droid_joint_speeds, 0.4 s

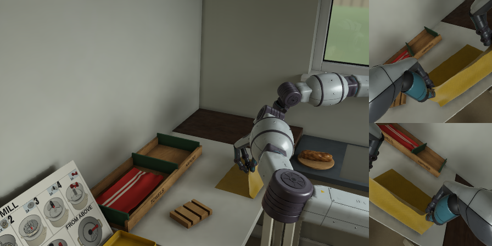R joints -19 127 61 99 92 -65 40, 804 -286 964, -18 -2 -98, 98 9 -18, 0, tips 20 45 154, 30 62 155, 5 62 155. L joints 140 26 -90 96 78 -83 66, 792 -42 964, -18 2 -98, -98 9 18, 0, tips 21 -46 154, 29 -63 155, 6 -64 155. Torso joints 256. Base. Camera 339 1370 1803, 43 -81 -41, -88 -48 1

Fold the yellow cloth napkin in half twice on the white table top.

[-0.20, 0.28, 0.00, -0.49, 0.32, -0.14, -0.30, 1.00, 0.000, 0.000, 0.000, 0.000, 0.000, 0.000, 0.000, 0.000, 0.000, -0.11, -0.17, -0.02, -0.49, 0.23, -0.05, -0.35, 1.00, 0.000, 0.000, 0.000, 0.000, 0.000, 0.000, 0.000, 0.000, 0.000, -0.003, 0.000, 0.000, 0.000]
